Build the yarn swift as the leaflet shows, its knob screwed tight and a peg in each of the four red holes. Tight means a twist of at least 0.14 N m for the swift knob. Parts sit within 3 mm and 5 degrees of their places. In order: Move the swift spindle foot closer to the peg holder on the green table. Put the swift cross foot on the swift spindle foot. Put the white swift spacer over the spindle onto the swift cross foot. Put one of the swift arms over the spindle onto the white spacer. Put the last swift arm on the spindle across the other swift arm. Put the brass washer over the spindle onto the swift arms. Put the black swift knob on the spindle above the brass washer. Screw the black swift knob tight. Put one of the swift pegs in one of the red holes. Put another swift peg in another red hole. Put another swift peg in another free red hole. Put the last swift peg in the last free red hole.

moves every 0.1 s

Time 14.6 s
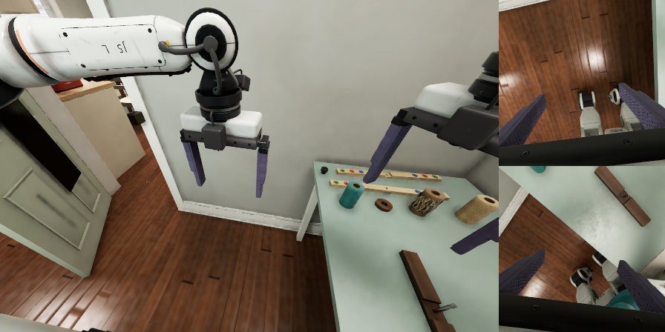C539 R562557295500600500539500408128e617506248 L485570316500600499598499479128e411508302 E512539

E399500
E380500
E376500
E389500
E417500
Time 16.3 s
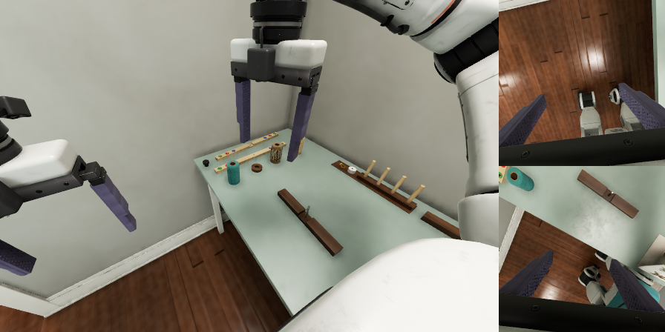C539 R511546323499600500577501436098e582504319 L431570284501600500587499550128e385508225 E470539

R546506528500527500489e537515489
R545511530500527500500e533519490
R543512531500527499488
R540515531500527499500
R538521530500527499489
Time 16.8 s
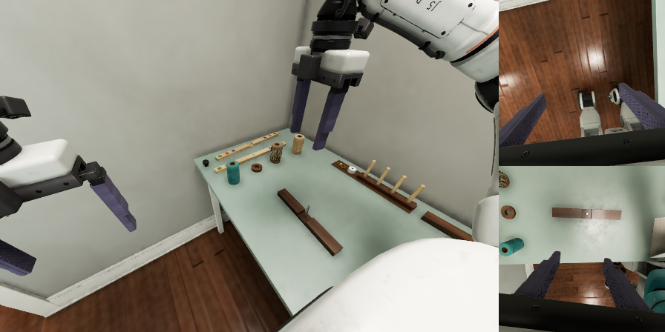C539 R535552339499600500534500406075e599514313 L431570284501600500587499550128e385508224 E470539

R535530529501527499500
R530538526501527499493
R521545520501527499500
R512550515501528499500
R504554510501527500500e507513496
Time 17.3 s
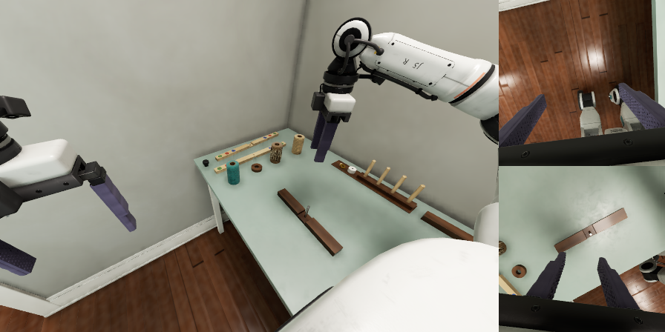C539 R549574352500600500481500402057e608526310 L431570284501600500587499550128e385508224 E470539

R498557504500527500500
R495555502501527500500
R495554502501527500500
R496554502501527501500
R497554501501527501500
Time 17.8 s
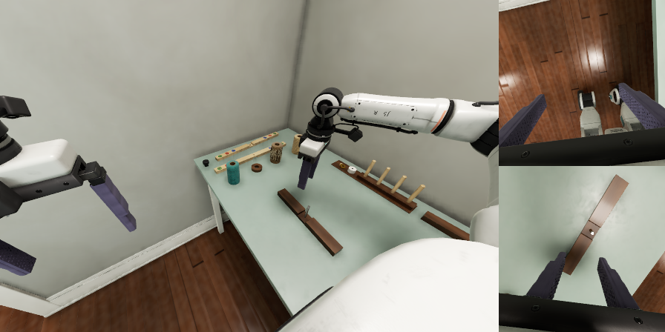C539 R548605353501600500434501425057e608532310 L431570284501600500587499550128e385508224 E470539

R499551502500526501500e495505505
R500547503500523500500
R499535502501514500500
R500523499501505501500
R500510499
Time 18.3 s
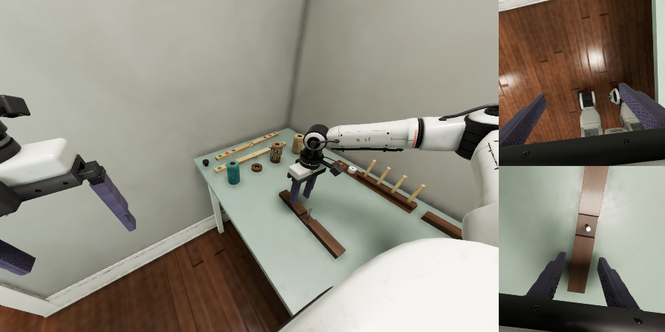C539 R548627354500600500413501451057e605535313 L431570284501600500587499550128e385508224 E470539

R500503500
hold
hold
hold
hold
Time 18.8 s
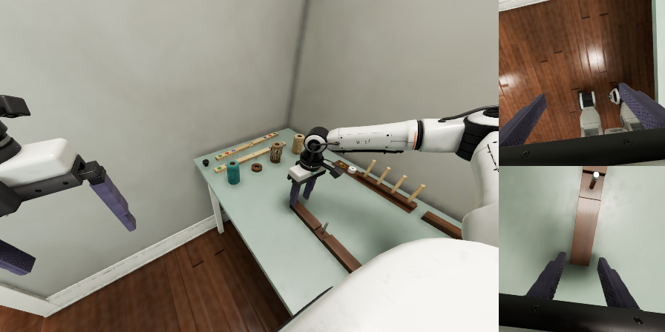C539 R548628354500600501413500451057e605535313 L431570284501600500587499550128e385508224 E470539

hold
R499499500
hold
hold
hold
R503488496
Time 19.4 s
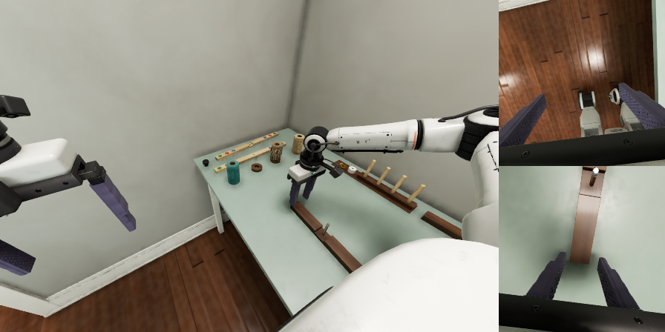C539 R547628354500600501413500451057e605535313 L431570284501600500587499550128e385508224 E470539

R508477488
R516484474
R523497463
R524505461
R520508466
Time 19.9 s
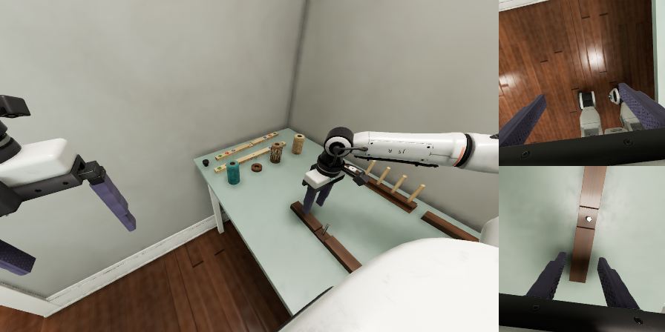C539 R556622339500600501413500451057e618540299 L431570284501600500587499550128e385508224 E470539

R512513480
R504516494
R500511499
hold
R500500500
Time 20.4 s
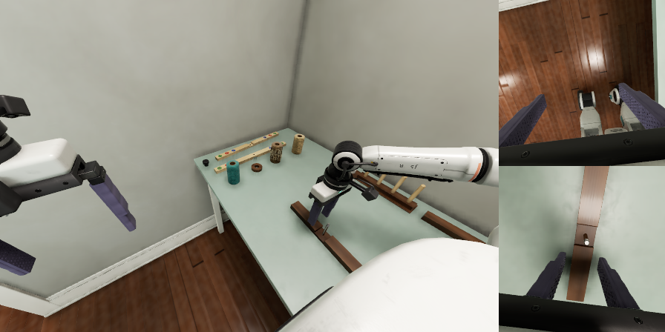C539 R560628334500600501413500451057e621542295 L431570284501600500587499550128e385508224 E470539

hold
R500502501
R499509502
R498517503500501499500
R498520503
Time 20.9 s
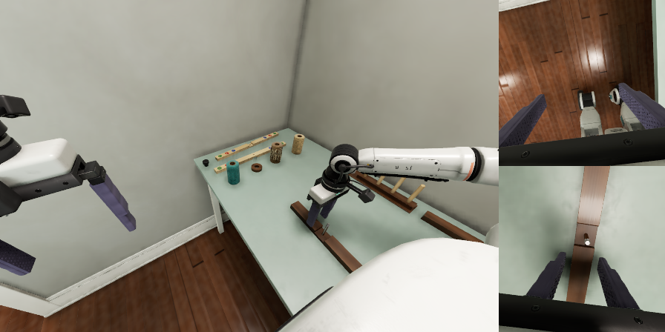C539 R559632335501600501413501451057e619541297 L431570284501600500587499550128e385508224 E470539

R499521500
R500518500
R500514500
R500508499
hold
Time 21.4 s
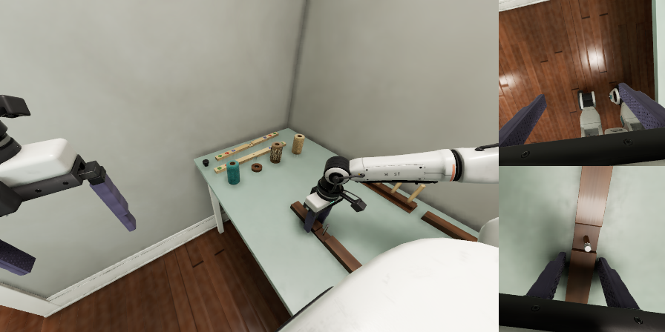C539 R559641335501600500412501452057e617541301 L431570284501600500587499550128e385508224 E470539

hold
R500500500500500501460
R499500500500500501460
R500500500500500500460
hold
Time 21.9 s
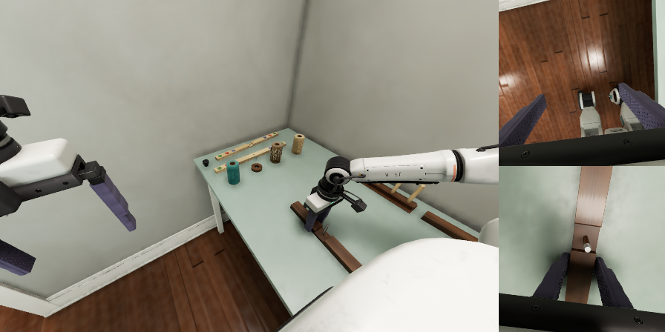C539 R559641335500600501412501452040e617541300 L431570284501600500587499550128e385508224 E470539

R500500500500500500460
hold
hold
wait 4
R499490500500499500500
R497480501500498500500
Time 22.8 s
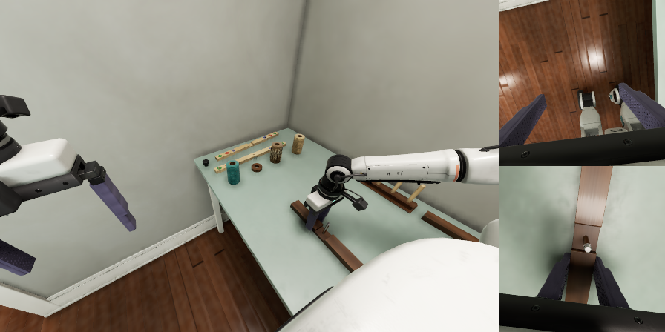C539 R559638335500600501413500451040e618541299 L431570284501600500587499550128e385508224 E470539

R496480510500493500500
R495484522500488500500
R496488530499485499500
R497491533500484499500
R498493535501484500500
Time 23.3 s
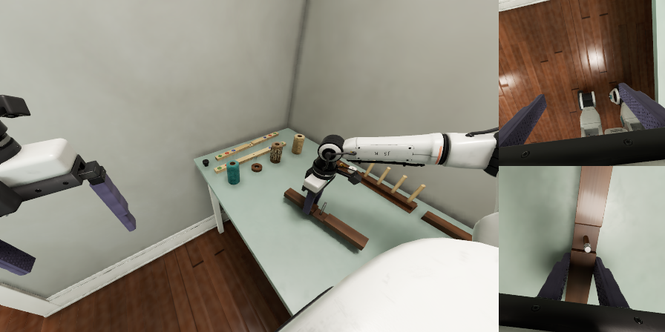C539 R556631349500600501428501430040e613539305 L431570284501600500587499550128e385508224 E470539

R499493535500484500500
R499494536500484500500
R499494537501484500500
R500496536501484499500
R500497536500484499500
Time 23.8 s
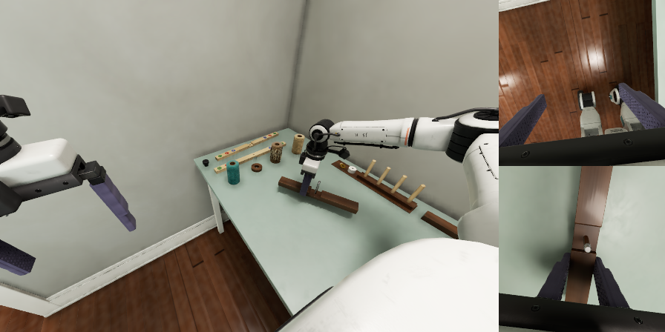C539 R556628369500600500454500411040e604537315 L431570284501600500587499550128e385508224 E470539

R499500534500485500500
R499505528501486500500
R499510517501490500500
R499514506
R500515501501499499500
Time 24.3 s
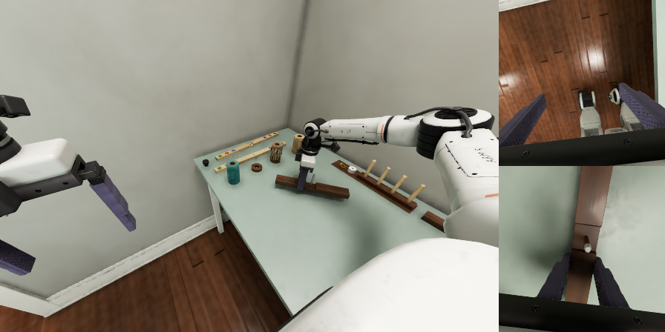C539 R555633380500600500470500405040e595539321 L431570284501600500587499550128e385508224 E470539

R500513500
R500511500
R501510500
R501510500
R500508500
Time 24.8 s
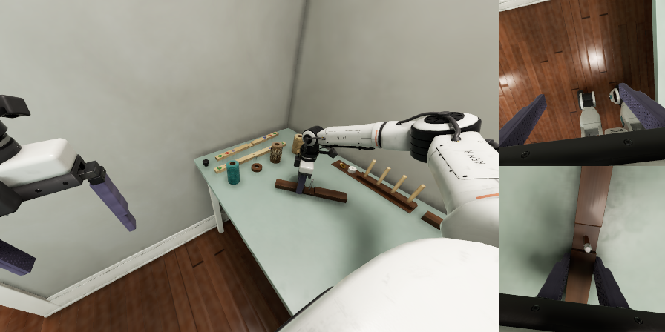C539 R556640380500600501470501405040e593541322 L431570284501600500587499550128e385508224 E470539

R499504500
R500501500
hold
hold
R500500500500500500516
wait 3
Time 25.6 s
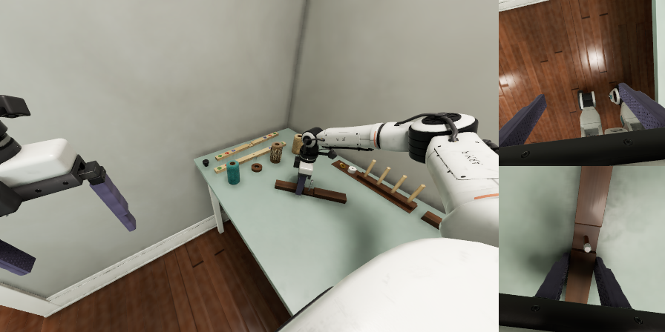C539 R555641380500600501470501405054e593542322 L431570284501600500587499550128e385508224 E470539

hold
hold
R500497500
R500483500
R504469499
R520469493500502500500
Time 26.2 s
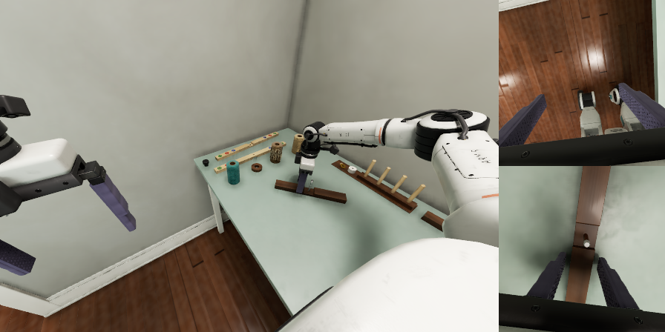C539 R556633380500600501470501405056e595539321 L431570284501600500587499550128e385508224 E470539

R537477487499505500500
R547484484499507500500
R550487483499507500500
R550488483500507500500
R549488483500507500500
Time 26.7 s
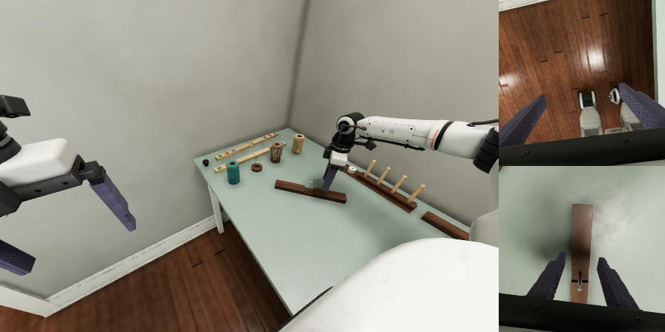C539 R581623371500600501459501409056e613539305 L431570284501600500587499550128e385508224 E470539

R549490481499508499500
R549494478499508499500
R550497476500507500500
R550498475499507500500e516510465
R549499475499508500500e513511468
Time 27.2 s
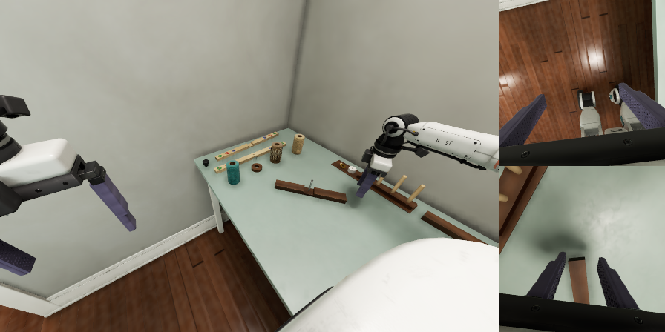C539 R609620359500600501446501416056e625543286 L431570284501600500587499550128e385508225 E470539

R548501476500508500500e511509470
R550502477500507499500e508507473
R550502478499507499500e506505477
R548501478500508499500e505504480
R548499476500508499500e504505480
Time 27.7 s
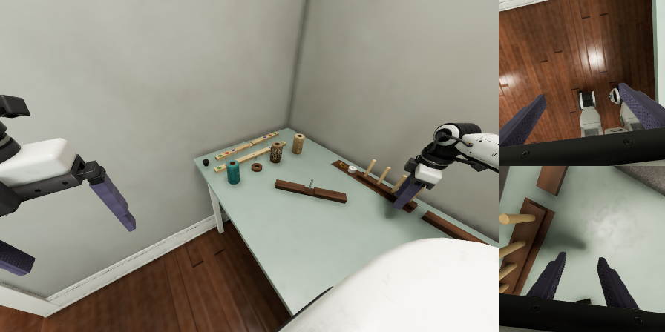C539 R636620346500600501434501425056e630547271 L431569284501600500587499550128e385508224 E470539

R547499476500507500500e502503483
R547502475499507500500e501502487
R548502477500507499500e502501492
R550500478500508499500e501500497
R550499480500508499500e500499505
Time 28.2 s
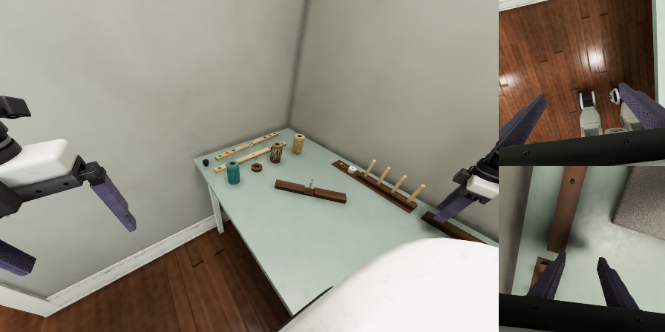C539 R663621332500600501424500435056e631548265 L431570284501600500587499550128e385508224 E470539

R549501482500507499500e499498513
R545507483500507499500
R537513485500507499500
R522517491
R507517499
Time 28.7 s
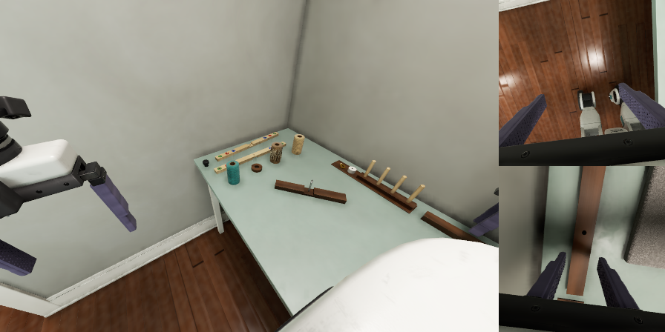C539 R684626323499600501417500444056e629549274 L431570284501600500587499550128e385508224 E470539

R501510502
R500503501
hold
hold
R499509499
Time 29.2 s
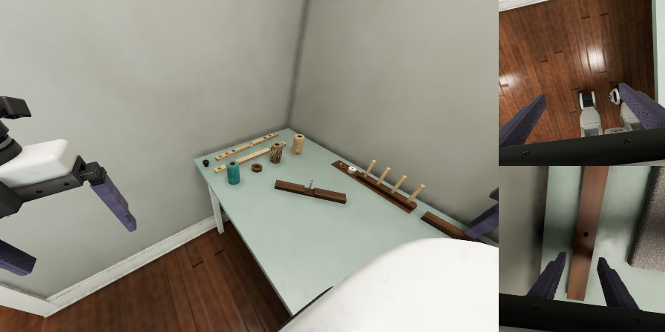C539 R684629324500600501417501444056e629550274 L431570284501600500587499550128e385508224 E470539

R499518498500501500500
R499521498
R500520500
R501517500
R501513501
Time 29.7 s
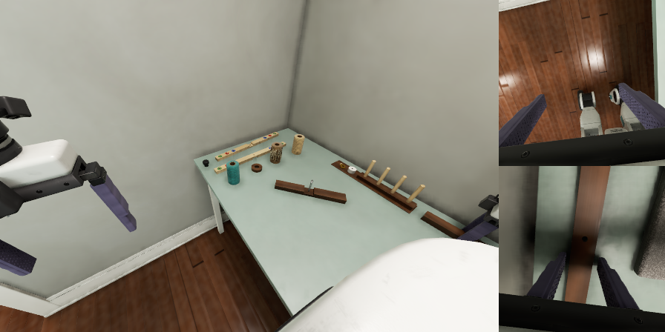C539 R684639323500600501416500445056e627554277 L431570284501600500587499550128e385508224 E470539

R501507501
hold
hold
R500500500500500500460
R500500500500500500460
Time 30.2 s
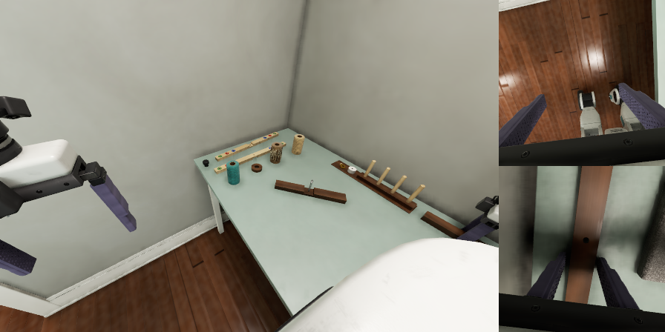C539 R684641323500600501417501445056e626555279 L431570284501600500587499550128e385508224 E470539

R500500500500500500460
R500500500500500500460
R500500500500500500490
R500500500500500500490
R500500500500500500490
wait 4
R499488500500498500500
R497476501500495500500
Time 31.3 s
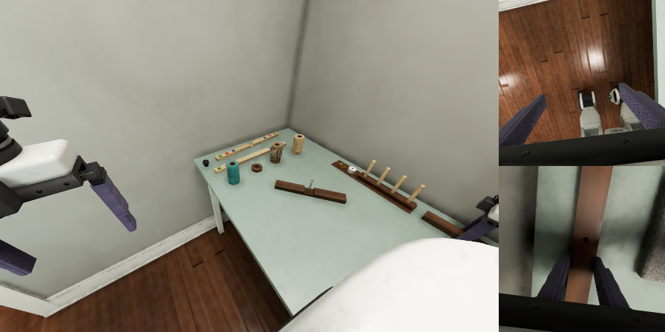C539 R684639323500600501417501444040e627554277 L431570284501600500587499550128e385508224 E470539

R485471506500489500500e509489478
R472471512500482500500
R467471515500479500500
R465472516499479501500
R462474518499478501500
